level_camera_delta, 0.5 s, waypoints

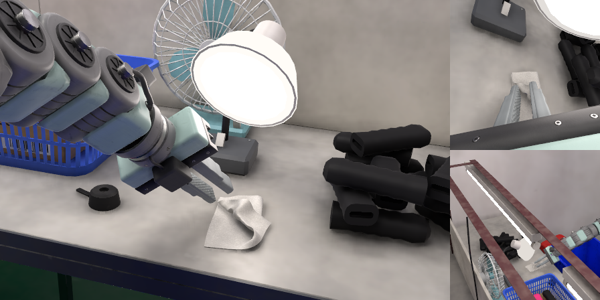R 6 307 589, 53 66 54, 80 -60 -5, 18. Camera 355, 2 39 92, 100 -6 0

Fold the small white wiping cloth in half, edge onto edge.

R493462463502500546540
